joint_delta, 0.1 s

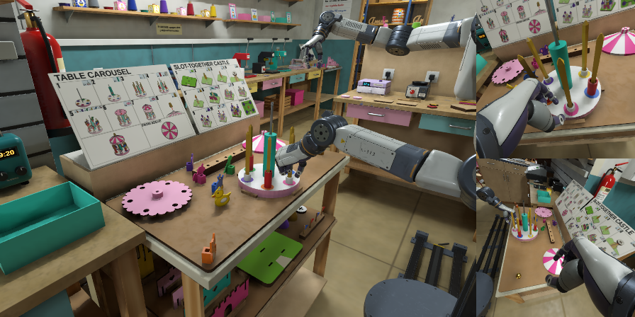R joints 80 29 -59 53 106 -87 -30, 653 -161 362, -33 21 -92, 51 86 1, 21, tips 15 22 124, 15 72 125, 6 43 74, -10 41 66, -21 39 59. L joints -13 38 3 112 37 -54 34, 471 331 86, 10 -35 -93, -96 -26 -1, 14, tips 16 -26 124, 15 -66 125, 7 -45 63, -10 -43 56, -22 -42 51. Torso joints 805. Base. Camera 103 1052 471, 57 -72 -39, -78 -62 0

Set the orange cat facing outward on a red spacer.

R500499500499500500499499t500500500i500500500m500500500r500500500l500500500 L391569610519618535453507t500505500i500494500m500502508r500502506l500502505 B500500500
